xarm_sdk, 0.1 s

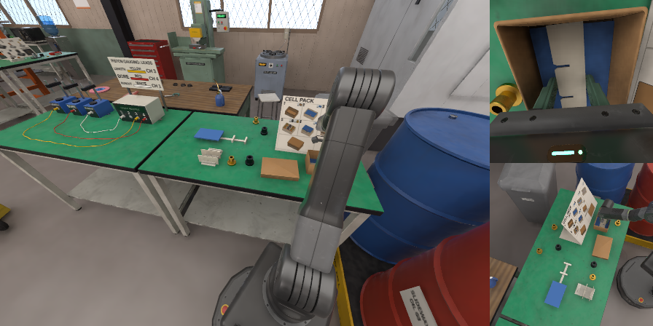R 620 87 24, 0 0 -100, 90 43 0, 46. Base. Camera -102 51 602, 58 44 -68, 60 -80 0
arm.set_servo_cartesian([620.0, 87.3, 24.4, -179.9, 0.0, 115.6])
arm.set_gripper_position(353)
base.move(0.0, 0.0, 0.0)

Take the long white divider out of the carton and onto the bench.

arm.set_servo_cartesian([620.1, 87.1, 24.5, -179.8, 0.0, 115.6])
arm.set_gripper_position(322)
